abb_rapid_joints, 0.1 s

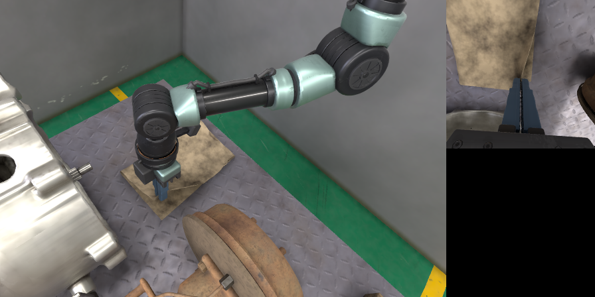R joints 57 -13 -71 88 -6 -82 -28, 336 169 64, 0 10 -100, -68 73 7, 2. Torso joints 803. Camera 283 386 600, -13 -53 -84, -99 0 15
MoveAbsJ [56.6,-12.6,-70.8,87.8,-6.4,-82.3,-28.2], vmax, fine, tool0;
g_MoveTo 1.8;
Set_torso [802.8];

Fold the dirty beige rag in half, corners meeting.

MoveAbsJ [58.6,-9.5,-76.5,81.9,-3.6,-77.9,-27.8], vmax, fine, tool0;
g_MoveTo 0.0;
